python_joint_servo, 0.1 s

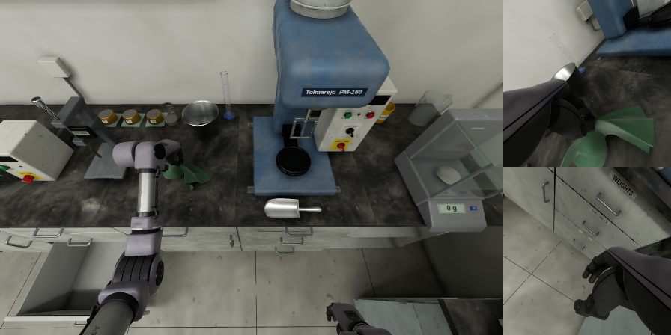R joints -46 0 132 0 -74 0, 131 -270 757, -43 0 -90, 90 0 -43, 41, tips 15 19 124, 23 75 125, 5 75 125, -11 40 66, -27 38 59. L joints 36 8 78 23 -77 -22, 666 286 930, 6 -3 -100, -93 37 -6, 0, tips 14 -39 124, 21 -50 125, 5 -48 125, -12 -43 55, -28 -40 51. Torso joints 470. Base. Head 0 57. Camera 229 0 1570, 54 0 -84, 0 -100 0
right.servo_j([-0.799, 0.002, 2.299, 0.007, -1.300, 0.001])
right.gripper.move(0.041)
right.move_thumb(0.015, 0.019, 0.124)
right.move_index(0.023, 0.075, 0.125)
right.move_middle(0.005, 0.075, 0.125)
right.move_ring(-0.011, 0.040, 0.066)
right.move_little(-0.027, 0.038, 0.059)
left.servo_j([0.630, 0.137, 1.360, 0.395, -1.338, -0.385])
left.gripper.move(0.000)
left.move_thumb(0.014, -0.039, 0.124)
left.move_index(0.021, -0.050, 0.125)
left.move_middle(0.005, -0.048, 0.125)
left.move_ring(-0.012, -0.043, 0.055)
left.move_little(-0.028, -0.040, 0.051)
torso.move(0.470)
base.move(0.000, 0.000, 0.000)
head.move(-0.001, 1.002)

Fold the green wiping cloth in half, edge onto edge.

right.gripper.move(0.042)
right.move_thumb(0.016, 0.018, 0.125)
right.move_middle(0.005, 0.075, 0.126)
right.move_ring(-0.012, 0.040, 0.066)
left.servo_j([0.650, 0.150, 1.425, 0.411, -1.399, -0.357])
left.move_thumb(0.022, -0.081, 0.099)
left.move_index(0.019, -0.025, 0.112)
left.move_middle(0.005, -0.028, 0.111)
left.move_ring(-0.012, -0.042, 0.056)
left.move_little(-0.027, -0.039, 0.051)
head.move(0.001, 1.002)
